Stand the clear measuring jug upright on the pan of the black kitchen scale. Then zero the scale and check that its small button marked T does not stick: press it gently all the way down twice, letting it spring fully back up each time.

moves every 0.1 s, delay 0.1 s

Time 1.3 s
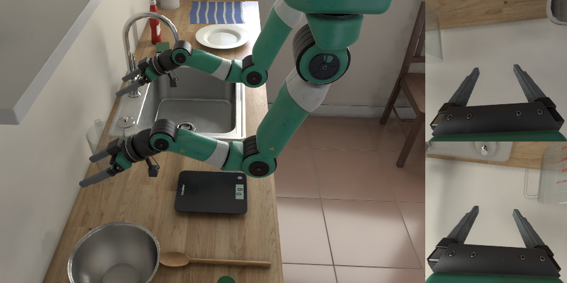C541 R423687530416554505494500400080e534668523 L417687430416554505494500400080e528668424

hold
R500497500 L500497500
R500490500e500491500 L500490500e500491500
R500481500e500482500 L500481500e500482500
R500476500e500475500 L500476500e500475500
R500478500e501475500 L500478500e501475500
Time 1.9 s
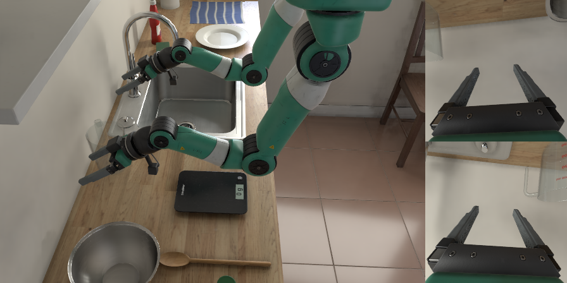C541 R423684530416554505494500400080e534665523 L417684430416554505494500400080e528665424

R500486500e501483500 L500486500e501483500
hold
hold
hold
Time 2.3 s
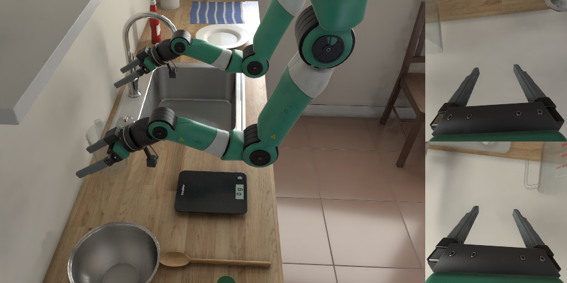C541 R423678530416554505494500400080e534659523 L417678430416554505494500400080e528659424

R498500495500502501500 L500499500
R496501488499504503500
R494504473498508505500
R495507459497510507475
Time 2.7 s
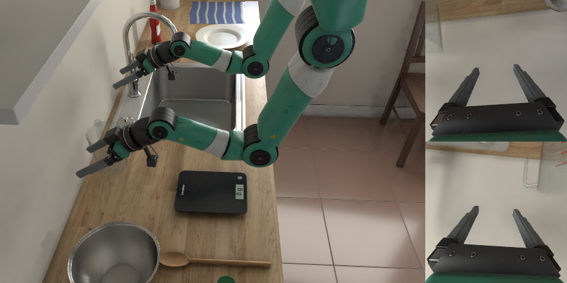C541 R422678528415552507491499400080e534659523 L417678430416554505494500400080e528659424

R500511447497510508500
R507513443498509508500
R515514445498508508500
R519513450499508507500
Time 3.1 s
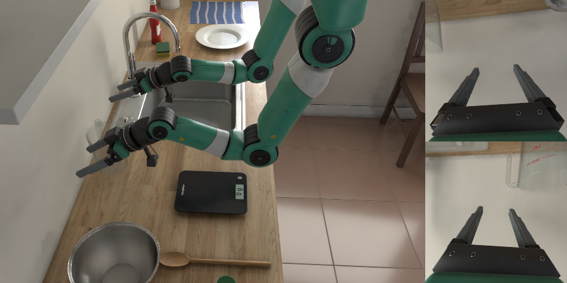C541 R423682510412545516479495402055e535659516 L417678430416554505494500400080e528659424

R519509462499507506500
R515505475500506505500
R509501488
R504500495500502502500
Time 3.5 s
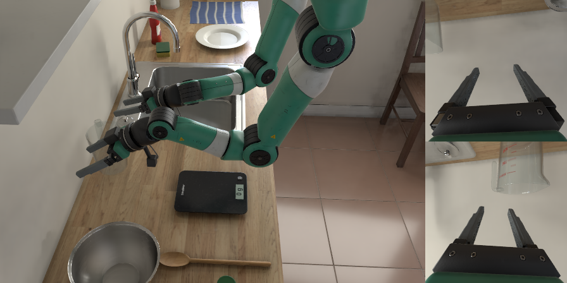C541 R429685497411538524472493404055e538659511 L417678430416554505494500400080e528659424

hold
hold
hold
R496507502499500497500
R492515503498501494500
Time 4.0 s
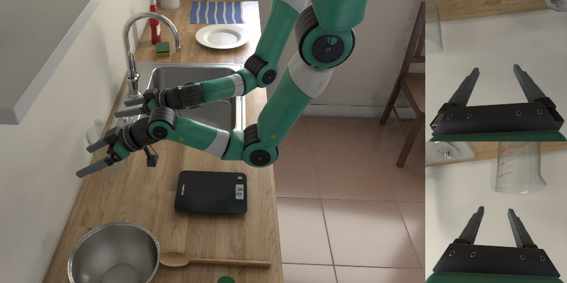C541 R429685496411537525471493405055e538659510 L417678430416554505494500400080e528659424

R485527504496503489500
R481535504495504485500
R479536505495503485500
R481533505496502488500
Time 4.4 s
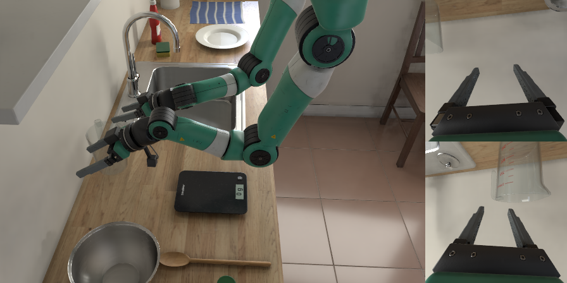C541 R425693498416548525467492406055e531656508 L417678430416554505494500400080e529659424

R482528506497502493500
R483523506498501496460
R486515505499500498460
R491509503500500499460
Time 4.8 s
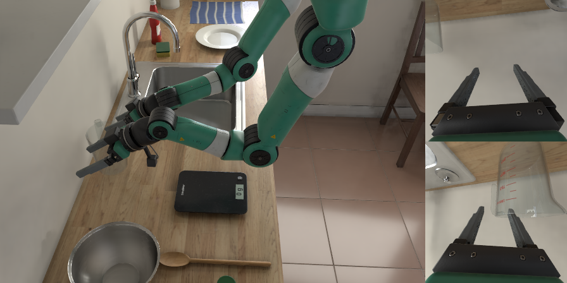C541 R418704500422557525464492407055e520650505 L417678430416554505494500400080e528659424

R496504501500500500460
hold
hold
hold
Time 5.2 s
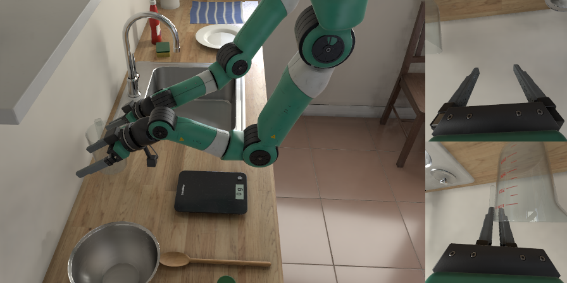C541 R416706500422558525464492407011e517647505 L417678430416554505494500400080e528659424

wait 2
R502493500
R505485498
R511476493500498500500
R518474488500496500500
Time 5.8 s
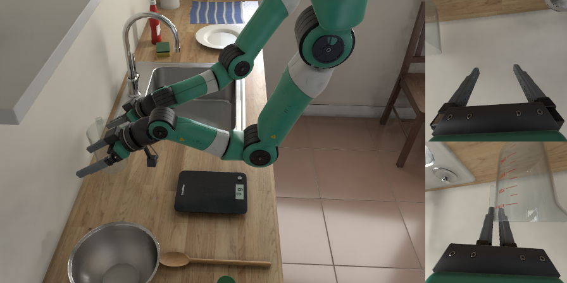C541 R417703500423558525464493407011e518649505 L417678430416554505494500400080e528659424

R526480483500490500500
R531487480500485501500
R539493476500480501500
R546495472500478501500
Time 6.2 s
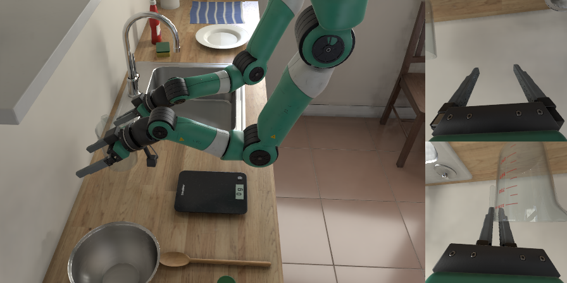C541 R426697494420559515476493403010e529655508 L417678430416554505494500400080e528659424

R550496470500478501500
R551497469499478501500
R551498469499478501500
R552498468499477501500
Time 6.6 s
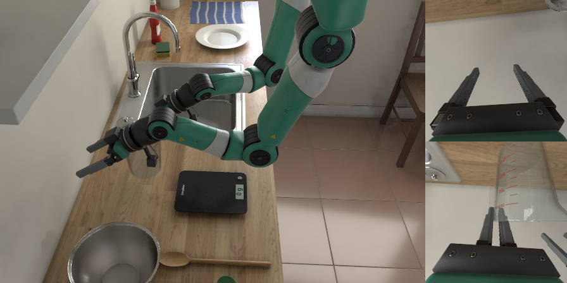C541 R443696484419558493503493400010e546661515 L417678430416554505494500400080e528659424

R552498468500477500500
R551497467500477500500
R549497468499477500500
R548498469499478501500
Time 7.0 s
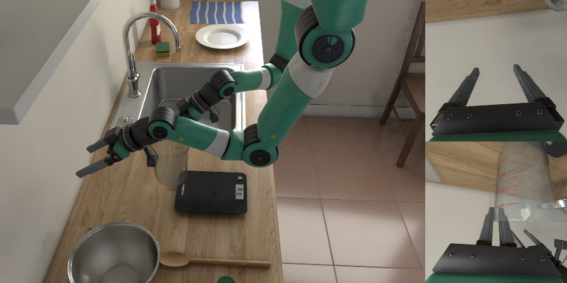C541 R462695472424558472530493405010e559663522 L417678430416554505494500400080e528659424

R547501472499480501500
R545503474499483500500
R538505479499486500500
R528505484500490500500
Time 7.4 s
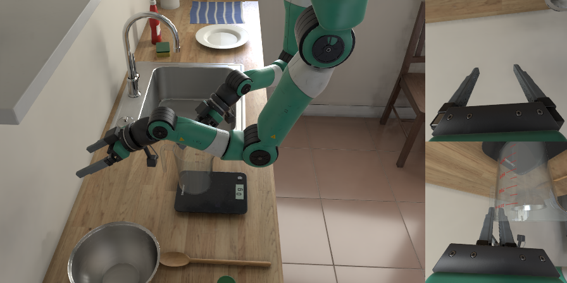C541 R478695463432558455551493414010e567662528 L417678430416554505494500400080e528659424

R516503491500494500500
R507501496
hold
hold
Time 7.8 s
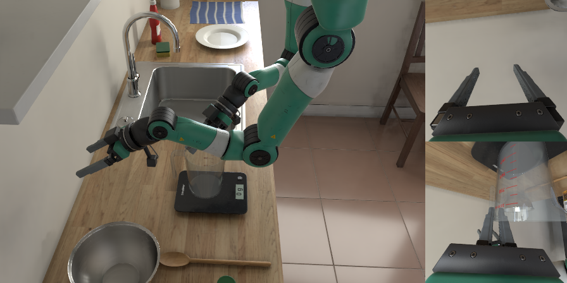C541 R483696460435558450557493418010e569662531 L417678430416554505494500400080e528659424

hold
R500504501
R501508501
R501512502
R501512502
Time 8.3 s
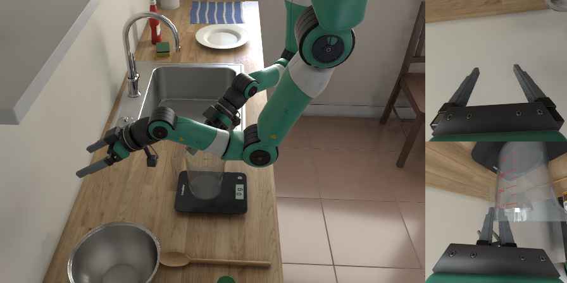C541 R483698460435558450557493418010e569662531 L417678430416554505494500400080e528659424

R500509502
R500505501500501500540
hold
R500501500
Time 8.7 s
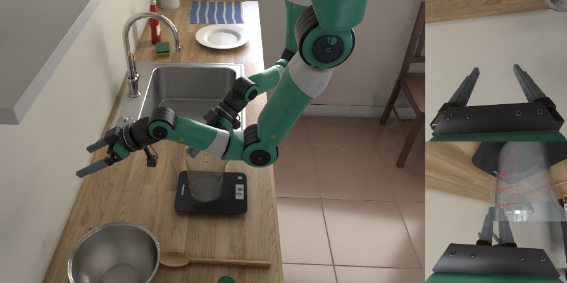C541 R483701460435558450556493418011e570662531 L417678430416554505494500400080e528659424

hold
hold
hold
hold
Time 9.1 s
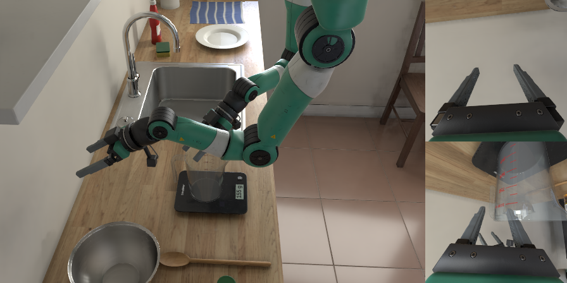C541 R483701460435558451556493417050e570662531 L417678430416554505494500400080e528659424

hold
R505496503
R511490508
R522481516
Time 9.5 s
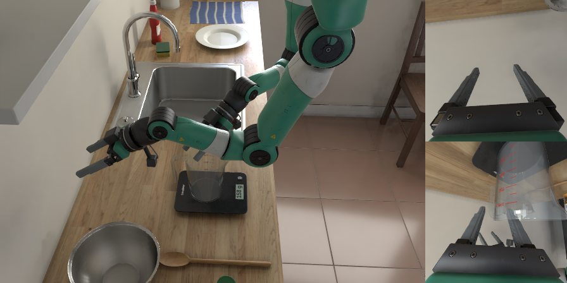C541 R484700461435558451556493417050e570662531 L417678430416554505494500400080e528659424

R531473522500499500460
R542475523501497499460
R550485519503494499460
R554505507505491498460
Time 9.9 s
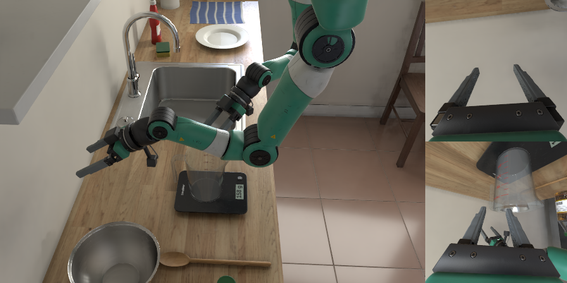C541 R496692468436558450558493419039e578658539 L417678430416554505494500400080e528659424

R553524497506488498468
R546541492506488498500
R539552493506488498500
R532556495506490498500
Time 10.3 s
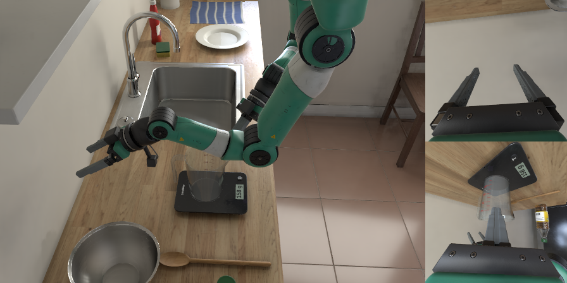C541 R513701467444563447567497426000e577654553 L417678430416554505494500400080e528659424

R526554497505491498500
R520544498504493498500
R516531499503495498500
R510517499
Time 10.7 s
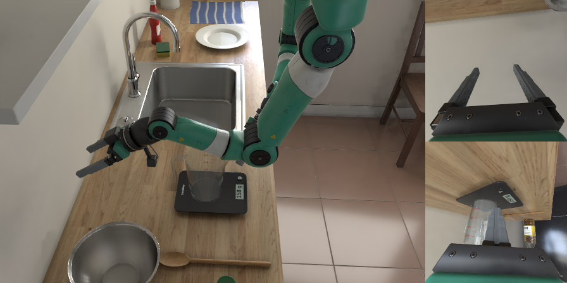C541 R522719466451567445574500433000e569655555 L417678430416554505494500400080e528659424

hold
hold
R501500500500499500500
hold
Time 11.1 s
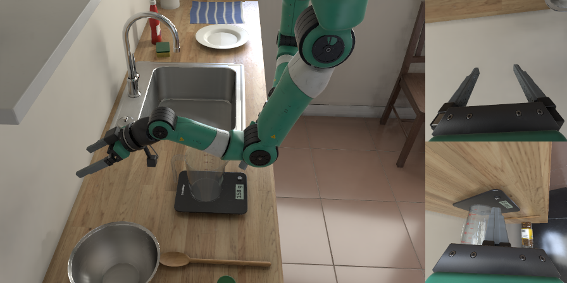C541 R523721466452568445575500434000e567655554 L417678430416554505494500400080e528659424

hold
R498503498
R495506496
R494511493
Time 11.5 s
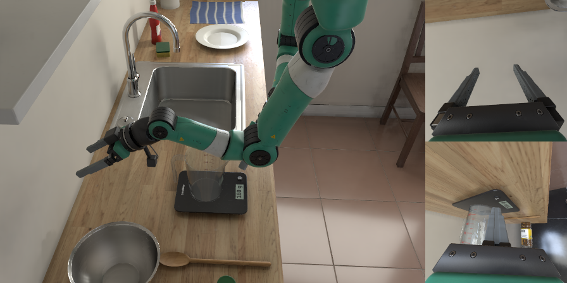C541 R523722466452568445576500435000e568655554 L417678430416554505494500400080e528659424

R494514493
R496514494
R498513497
R500512499
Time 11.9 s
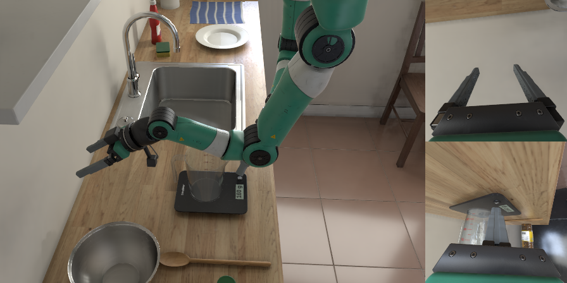C541 R521726464452568444576500435000e568657550 L417678430416554505494500400080e528659424

R501511500
R501508500
R501506500
hold
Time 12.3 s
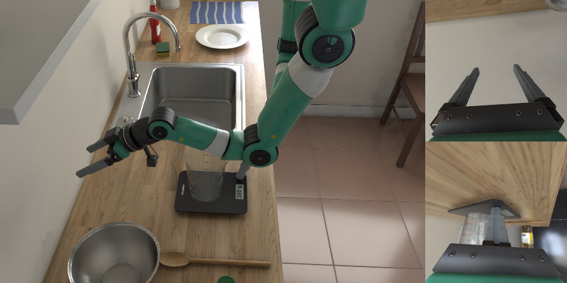C541 R521730463452568444576500435000e568658548 L417678430416554505494500400080e528659424

hold
hold
R500500501
R500496501
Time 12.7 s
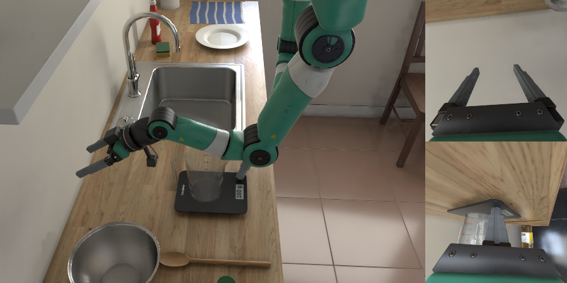C541 R521730463452567444576500435000e567658548 L417678430416554505494500400080e528659424

R500494501
R500493500
R500495500
hold
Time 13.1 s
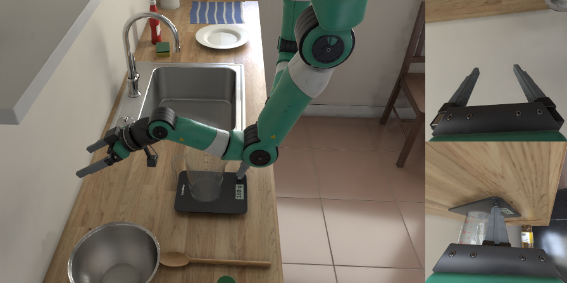C541 R521728463452568445576500435000e568657549 L417678430416554505494500400080e528659424

R500503500
R500508501
R500509501
R500508501
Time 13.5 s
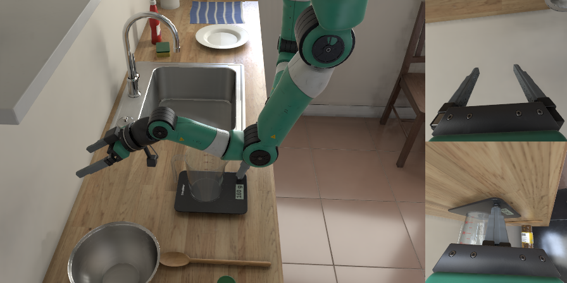C541 R521729464452568445576500435000e568657549 L417678430416554505494500400080e528659424

hold
hold
hold
R500498501
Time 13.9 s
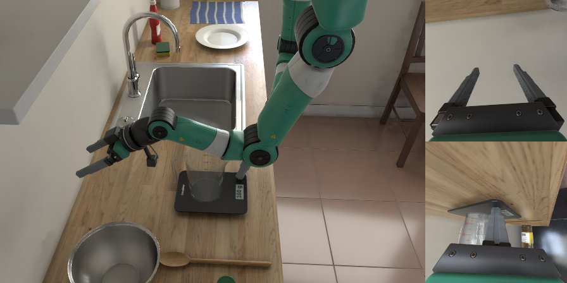C541 R521730463452568444576500435000e568658548 L417678430416554505494500400080e528659424

R500492501501500499540
R501484501500500499540
R502478502500500500540
R503471504499500501540
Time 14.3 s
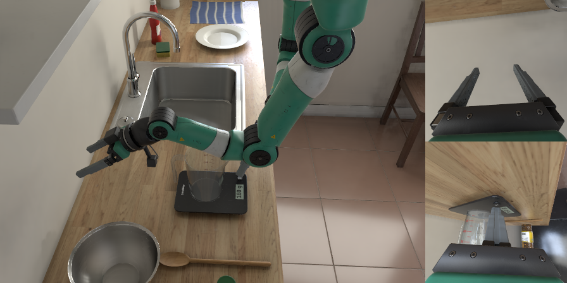C541 R521726464453568444576499435000e568657549 L417678430416554505494500400080e528659424

R505466505498500502540
R506462506497500502540
R506460507497500502540
R506459508497500503540
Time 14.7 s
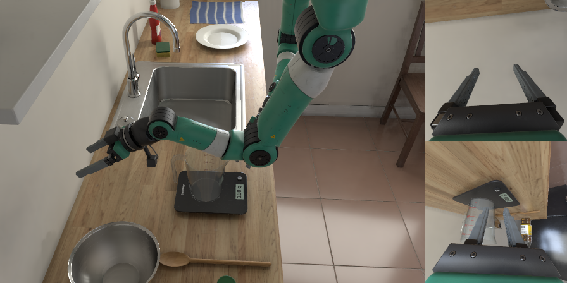C541 R523714466451566443576500435041e568654556 L417678430416554505494500400080e528659424

R506461508497501503532
R506467507
R504475505498500502500
R502486503
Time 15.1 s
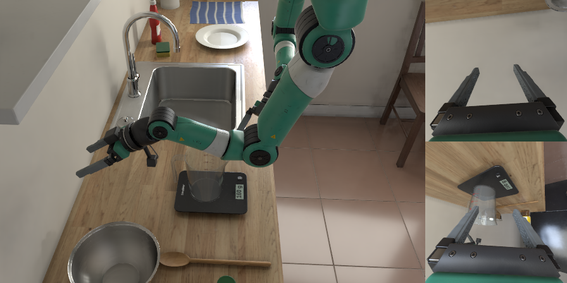C541 R526701468449563441576500434080e563650563 L417678430416554505494500400080e528659424

R500494501499500501500
hold
hold
hold
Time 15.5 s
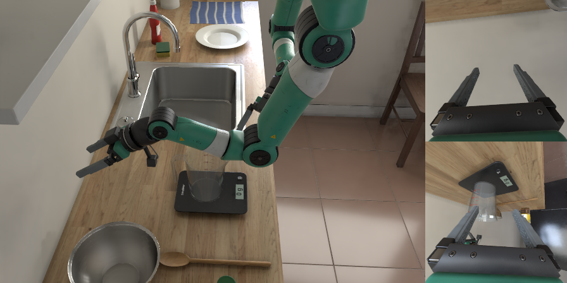C541 R526699469449562441576500435080e561649565 L417678430416554505494500400080e528659424

hold
hold
hold
hold
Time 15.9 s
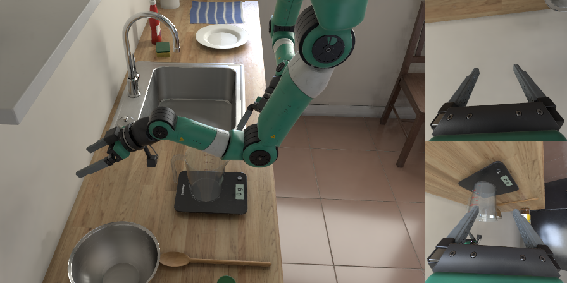C541 R526699469449562441576500435080e561649565 L417678430416554505494500400080e528659424

hold
hold
hold
hold
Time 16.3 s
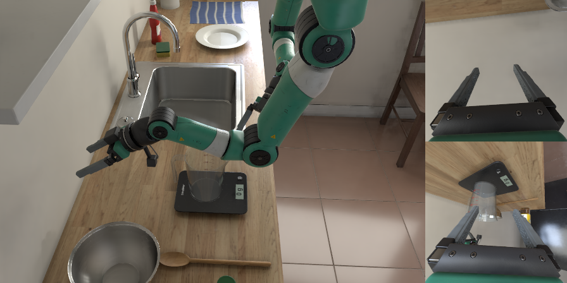C541 R526699469449562441576500435080e561649565 L417678430416554505494500400080e528659424

done
